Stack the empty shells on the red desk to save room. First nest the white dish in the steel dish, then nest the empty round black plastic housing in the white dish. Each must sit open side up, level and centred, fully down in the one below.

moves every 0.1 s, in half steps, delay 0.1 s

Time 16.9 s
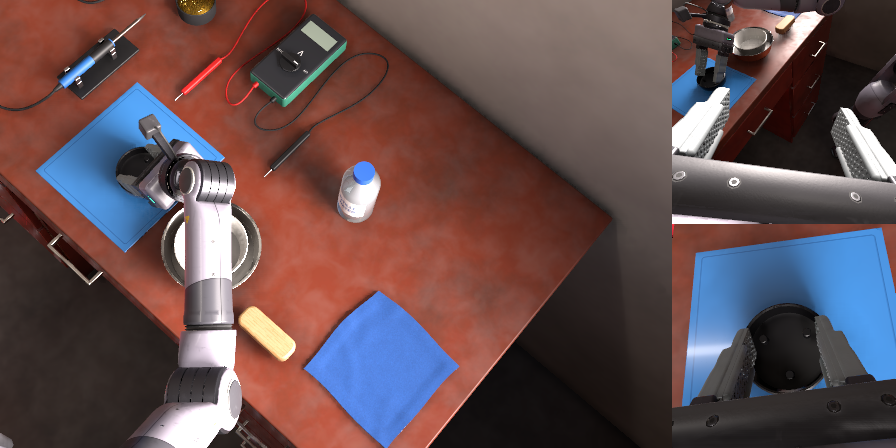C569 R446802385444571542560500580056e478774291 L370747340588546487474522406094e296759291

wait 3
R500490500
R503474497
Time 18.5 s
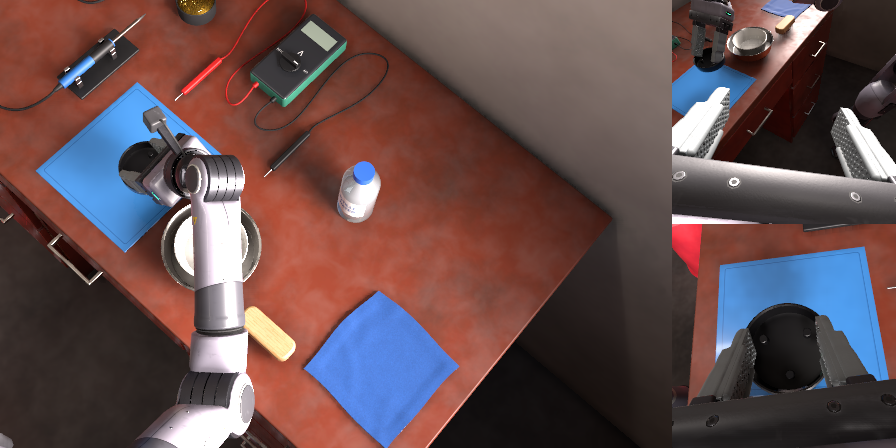C569 R451788380445571543562500578056e483775287 L370747340588546487474522406094e296759291

R557494436500532500500e520530419
R568496427500536500500e517530405
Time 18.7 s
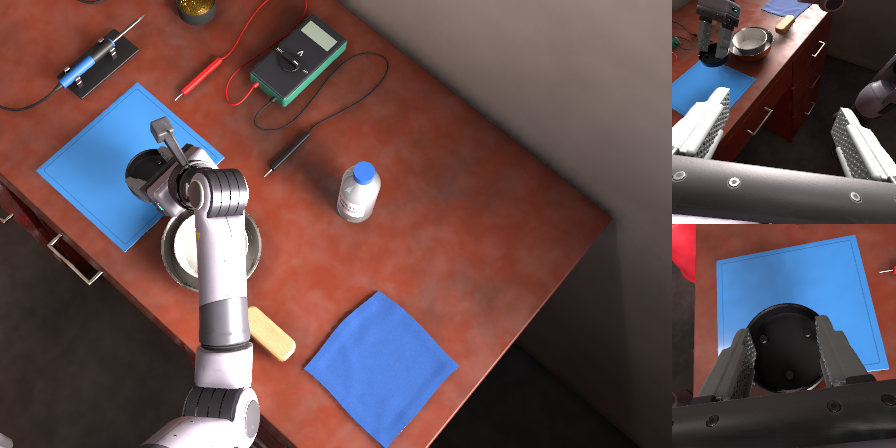C569 R456787374450571549570500572056e486778278 L370747340588546487474522406094e296759291

R571500424500538500500e511526402
R571506424500538500500e508522402
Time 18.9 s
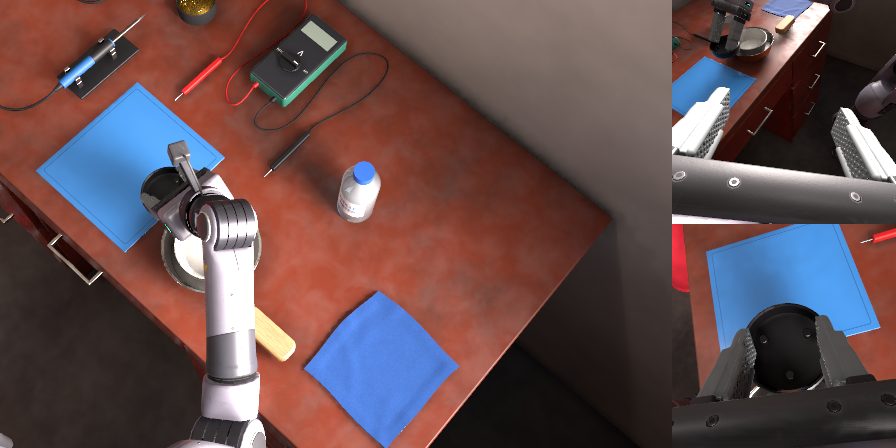C569 R463787366457571555579500562056e487781268 L370747340588546487474522406094e296759291

R565508427500536500500e501518407
R552508444500528500500e495510428
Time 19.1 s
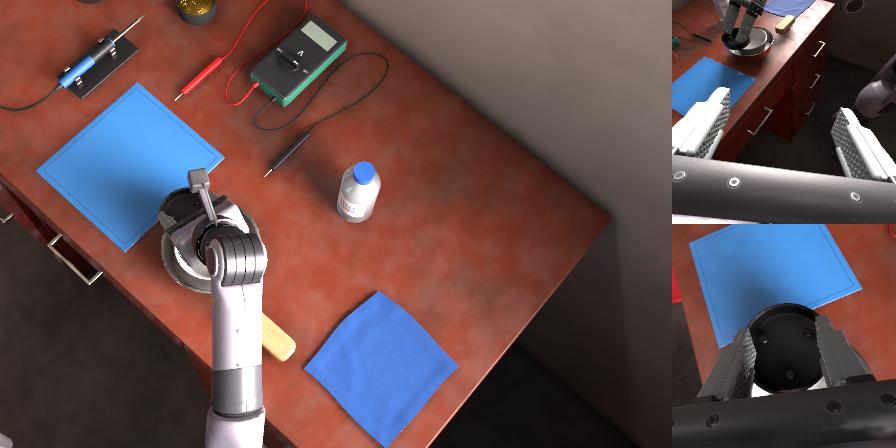C569 R470788358465571561586500551056e487783258 L370747340588546487474522406094e296759291

R535508464500520500500
R517506483
